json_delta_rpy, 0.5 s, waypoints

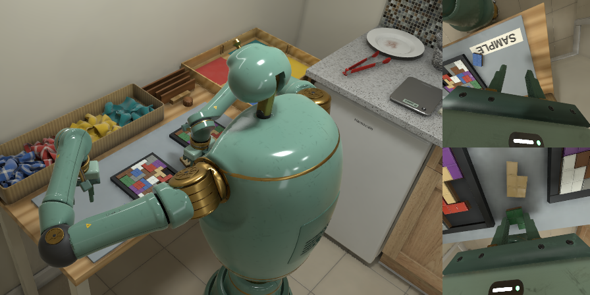R 357 -85 31, 0 0 -100, 5 -100 0, 31. L 410 338 162, 0 0 -100, 53 85 0, 41. Base. Camera -439 812 1215, 46 -59 -67, -73 -67 9

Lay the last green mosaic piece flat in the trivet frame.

{"right": {"position": {"x": -0.5, "y": 1.3, "z": 20.4}, "grip": 0.26}, "left": {"position": {"x": 0.0, "y": 0.1, "z": -0.1}}, "base": {"forward": 0.2, "left": 0.2, "turn_left": 0.0}}
